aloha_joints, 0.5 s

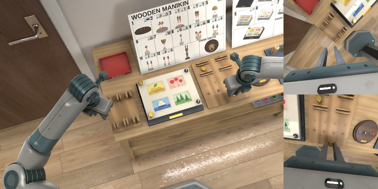R joints 96 52 -116 112 85 -69 60, 546 -308 59, 1 -1 -100, 0 -100 1, 21. L joints 71 43 -58 109 83 -112 21, 576 253 193, -1 0 -100, -64 -77 0, 29. Torso joints 668. Base. Camera 218 136 1233, 35 -5 -94, -28 -96 -5
[1.240, 0.749, -1.009, 1.903, 1.441, -1.956, 0.364, 0.22, 1.682, 0.916, -2.021, 1.962, 1.481, -1.212, 1.048, 0.16, 0.668, 0.000, 0.000, 0.000]

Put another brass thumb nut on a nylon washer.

[1.237, 0.750, -1.011, 1.903, 1.437, -1.952, 0.363, 0.22, 1.706, 0.698, -1.959, 1.933, 1.554, -1.258, 1.217, 0.00, 0.670, 0.000, 0.000, 0.000]
